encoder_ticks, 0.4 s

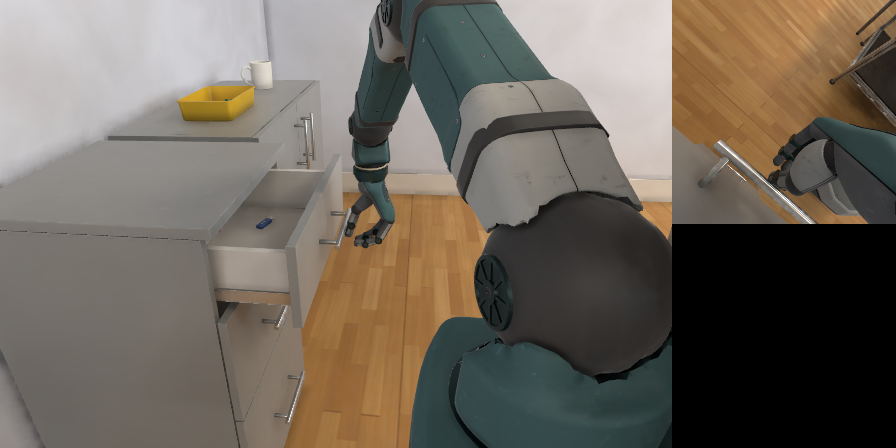R joints 72 57 74 49 108, 280 -580 32, 60 0 -80, -80 0 -60, 8, tips 15 35 125, 21 58 125, 4 58 125. Torso joints 480. Camera 160 277 492, 16 -88 -45, -99 -16 -4
2864,2694,2894,2607,3280,8,15,35,125,21,58,125,4,58,125,480

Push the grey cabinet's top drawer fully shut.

2772,2760,2757,2675,3371,17,15,27,126,21,58,125,4,58,125,480
